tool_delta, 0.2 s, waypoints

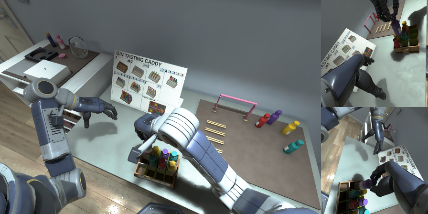R -49 481 246, -1 100 2, -66 -2 75, 15, tips 15 31 124, 23 60 125, 6 63 125, -10 43 56, -22 42 51. L -249 528 351, 0 100 0, -92 0 -39, 96, tips 15 12 123, 21 -106 124, 4 -106 125, -13 -107 122, -28 -104 102. Base. Camera 711, 0 78 63, 100 0 0

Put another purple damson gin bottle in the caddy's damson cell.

R524502516500500502485t500510498i499496498m500495497r500500500l500500500 L500500500500500500500 B500500500
